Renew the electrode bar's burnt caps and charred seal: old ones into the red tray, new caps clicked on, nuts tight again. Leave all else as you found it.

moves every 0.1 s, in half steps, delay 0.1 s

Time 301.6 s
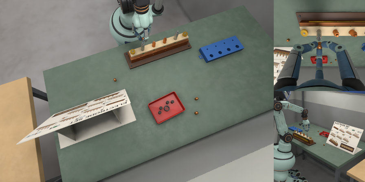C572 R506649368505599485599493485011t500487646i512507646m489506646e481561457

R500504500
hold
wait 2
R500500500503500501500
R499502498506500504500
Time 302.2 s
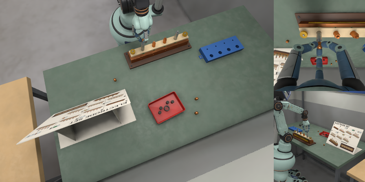C572 R506651368505599485599493485011t500487646i512507646m489506646e481561457

R498502496509500505500
R500502496508500503500
R499504498
R500506500
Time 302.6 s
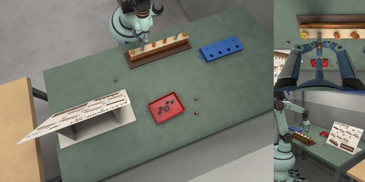C572 R506651368502599490599496484011t500487646i512507646m489506646e482560453

R501508502
R500508500
R500508500
R500508500
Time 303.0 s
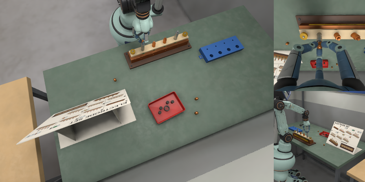C572 R506653368502599490599496484011t500487646i512507646m489506646e482560452

hold
Ri488491493
hold
hold
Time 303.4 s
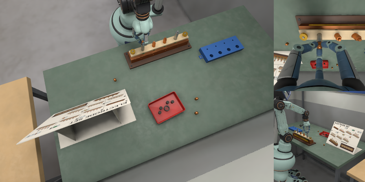C572 R506654368502599490599496484011t500487646i512507646m489506646e482560452

R500506500i489492493
R500510500
R500512500
R501512502i488492493
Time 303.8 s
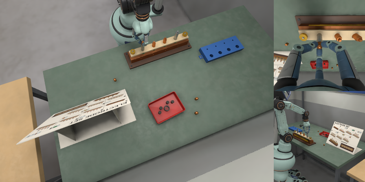C572 R506655367502599490599496484010t500487646i512507646m489506646e482559451

R501512502t500512494i487491492m513491493
R501512502t500514493i485490491m515490491
R500512500i485490490m516490490
hold
R501508502m516490491
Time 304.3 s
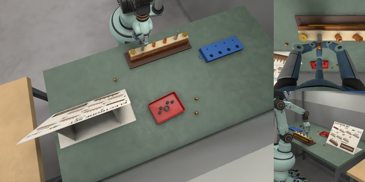C572 R506655367502599490599496484010t500487646i511507645m489506646e482559451

R501502502
R500498500
R500494500
R501494502t500512494i487491492m513492492
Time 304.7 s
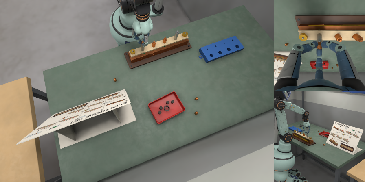C572 R506655367502599490599496484010t500487646i512507646m489506647e482560451

Rt500511494i489492493m512493493
Rt500512494i487491492m513492492
Rt500514493i485490491m515490491
Rt500511495i488492493m512492493
Rt500504498i496497498m504497498
Rt500499500i501501500m499501500
Rt500497500i503502500m497502500
Rt500495499i504503499m496502499
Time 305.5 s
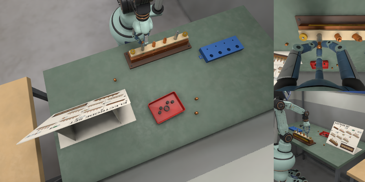C572 R506654368502599490599496484014t500485647i513508646m487507647e482560452

Rt500491499i508504500m492505499
Rt500493500i505503501m494504500
hold
Rm499501500
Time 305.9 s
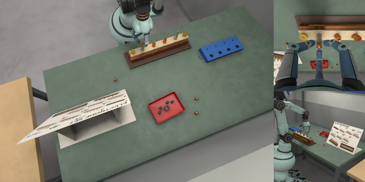C572 R506654368502599490599496484030t500477647i520511647m480512646e482560452

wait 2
R500482500
R499462498t500499500i502501500m499501500
R492456491
R481460482
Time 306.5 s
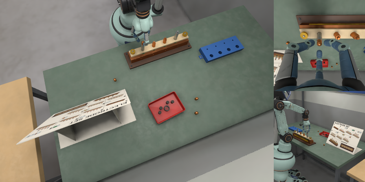C572 R506649367502599490599496484032t500476647i520512647m479512646e482560454

R467484464503500501500
R452512449505500502500
R439530435505500502500
R432538429503500501500
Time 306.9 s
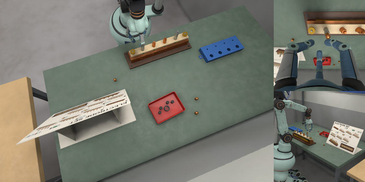C572 R499646360502600492599497484033t500476647i521512647m479512646e487559448

R429542426503500501500
R429542426503500503500
R429542426503500503500
R429542426503500503500
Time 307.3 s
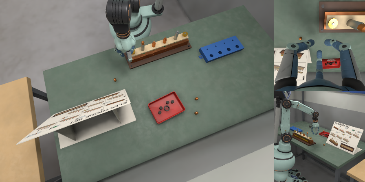C572 R482656342502600497599498485033t500476647i521513647m479512646e491560422

R431544427503500503500
R436548434503500503500
R452558451
R472564471
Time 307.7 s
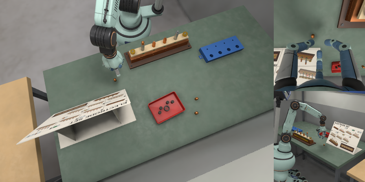C572 R468666328501600500599499484033t500476647i521513647m479512646e486566402

R488554488
R498542496
R503522501
R501506502
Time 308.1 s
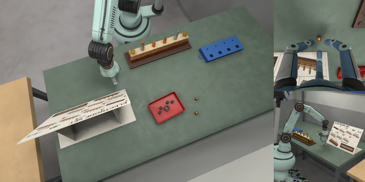C572 R466677325501600500599499485033t500476647i521513647m479512646e485568397

hold
hold
R496510502
R493520505
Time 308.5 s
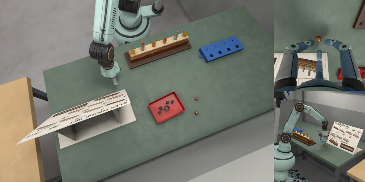C572 R466677325500600500599500485033t500476647i521513647m479512646e485568397

R495528504
R499530503
R500528500
R500522500
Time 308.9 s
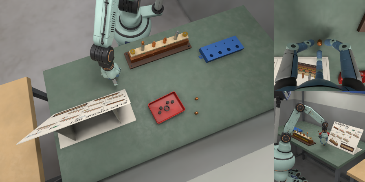C572 R465684326500600500599499485033t500476647i521513647m479512646e484570394

R500512500
hold
hold
Rt500505500i495497500m504498500
hold
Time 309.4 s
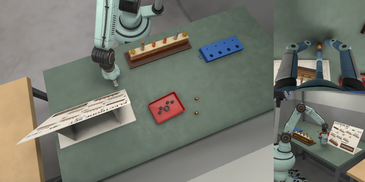C572 R465686326500600500599499485033t500476647i521512647m479512646e483570393

Rt500505500i495497500m504497500
Rt500505500i495497500m504497500
Rt500505500i495497500m504497500
Rt500505500i495497500m504498500
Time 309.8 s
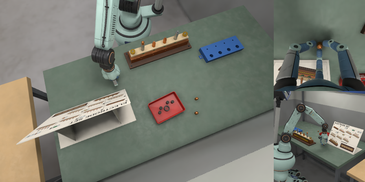C572 R465686326500600500599499485019t500483647i515509647m484509647e483570393

Rt500505500i495497500m504498500
Rt500505500i495497499m504498500
Rt500501499i497498498m502499499
Rt500506496i491494494m508495495
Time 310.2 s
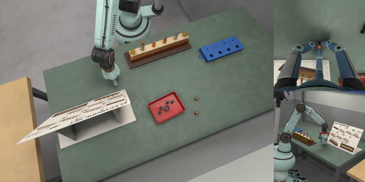C572 R465686326500600500599499485013t500486647i512507648m487508647e483570393

Rt500511493i484491490m514492491
Rt500515492i481489488m518490489
Rt500512495i484491491m515492492
Rt500509496i487492493m512494494
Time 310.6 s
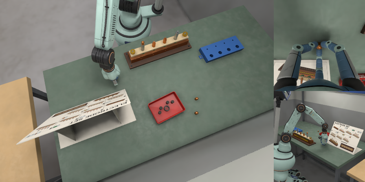C572 R465686326500600500599499485010t500487646i511506647m487507646e483570393

hold
hold
R500482500
R501462502
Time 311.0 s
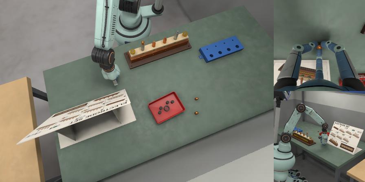C572 R465685326501600500599499485011t500487646i511507647m487507646e484570394

R507440506
R514422511
R530416524t500510495i486492492m513493493
R545422537t500511494i485491490m515492491
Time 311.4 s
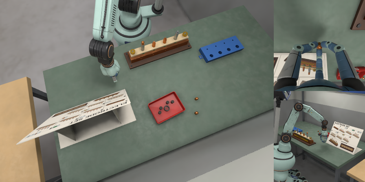C572 R467671328500600499599500484011t500487646i511507647m487507646e487565404

R558436549t500513493i483490489m517492490
R570450555i482489488m518491489
R573462558
R574466559
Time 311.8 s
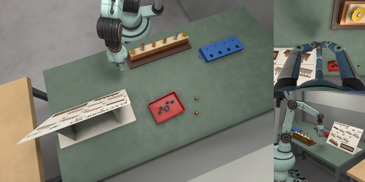C572 R480658339500600499599500484010t500488646i511507647m488507646e491560421

R577466560
R577468560
R577468562
R577468562503500497500
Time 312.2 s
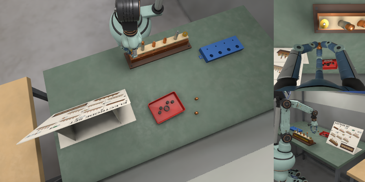C572 R496650352499600499599500484010t500488646i511506647m488507646e489558437

R577468562
R577470560
R569480557
R564496551
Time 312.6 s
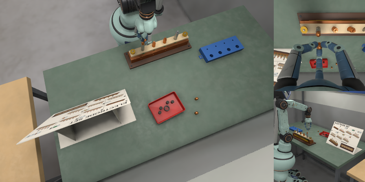C572 R513643366500600499599500484010t500488646i511506647m488507646e480559446

R549522537
R530546524
R516550512
R506542504
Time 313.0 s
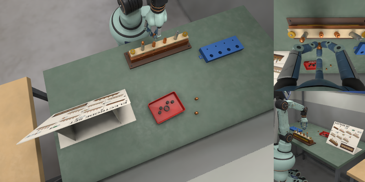C572 R521649373500600499599500484010t500488646i511506647m488507646e477559443

R502534499
R500528500t500509496i488492493m513495494
R500516500
hold
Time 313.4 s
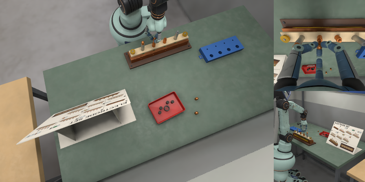C572 R522656373501600500599499484010t500487646i511506647m488507646e478559441

Rm513494493
hold
hold
R501502502497500499500
R502502504497500497500
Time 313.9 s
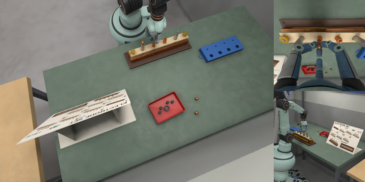C572 R522656373501600499599499484011t500487646i511506647m488507646e478559442

R502504504
R500506500
R500510500
R500512500
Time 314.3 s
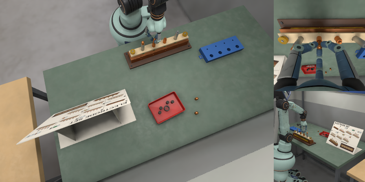C572 R522657374502600498599498484011t500487646i511506647m488507646e478559442

R500512500
R500508500
R500504500
hold
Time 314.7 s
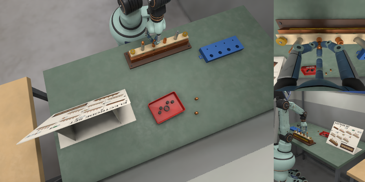C572 R522660374502600498599498484011t500487646i511506647m488507646e478559441

hold
R500504500
R500510500
R500510500
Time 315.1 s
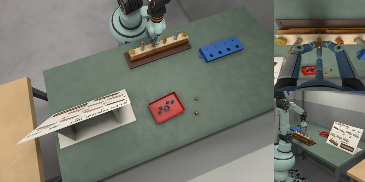C572 R522661374502600498599498484010t500487646i511506647m488507646e479559441

R500512500t500510495i486492492m513493493
R500514500t500511494i484491491m514492492
R500514500t500512493i483490489m516491490
Rt500513493i482490489m517491490
hold
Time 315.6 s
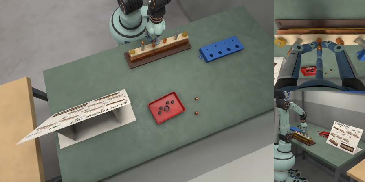C572 R522661374502600498599497484010t500488645i511506646m488507645e479559440

R500508500
R500504500
R500498500
R500494500
Rt500511495i485492491m515492492
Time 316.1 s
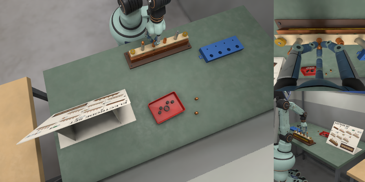C572 R522661374502600498599498484010t500488646i511506647m488507646e479559441

R500496500t500512494i483491489m516491490
Rt500513494i482490489m517491490
Rt500513493
Rt500510495i486492492m513493492
Rt500503499i495497498m505498498
Rt500499500i501501500m499500500
Rt500497500i503502500m497502500
Rt500495499i504502499m496502499
Rt500491500i508505499m493504500
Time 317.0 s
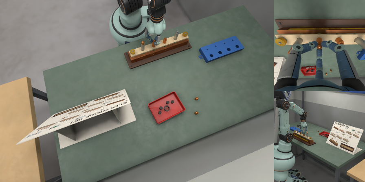C572 R522660374502600498599498484015t500485647i513508647m486508647e479559441

Rt500493500i506504500m495503500
hold
hold
hold
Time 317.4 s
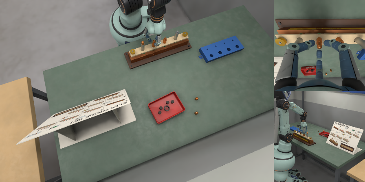C572 R522660374502600498599498484030t500477646i520512647m480511646e479559441

R500490500
R500478500t500498500i502500500m499501500
R500468500
R500464500
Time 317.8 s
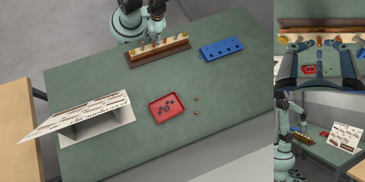C572 R522656374502600498599498484032t500476646i521512647m479512646e477559443

R500468500
R500478500
R500488500
hold
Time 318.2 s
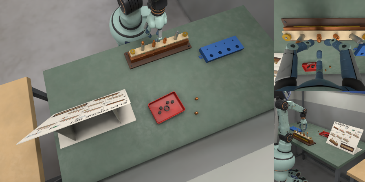C572 R522651374502600498599498484033t500475646i522512647m479512646e476559445

hold
hold
B501502500
B505508500
B510517500
